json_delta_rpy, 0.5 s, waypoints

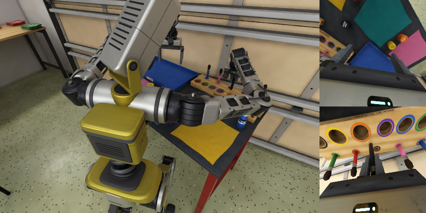R 564 -431 119, 38 -17 -91, 41 91 0, 14. L 462 -56 256, 0 0 -100, 0 100 0, 110. Base. Camera -349 -238 648, 72 22 -66, 27 -96 -3

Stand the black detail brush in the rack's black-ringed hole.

{"right": {"position": {"x": 46.9, "y": -0.8, "z": -13.2}, "rotation": {"roll": -0.2, "pitch": -0.4, "yaw": 0.5}, "grip": 0.09}, "left": {"position": {"x": 0.0, "y": 0.0, "z": -0.2}}}
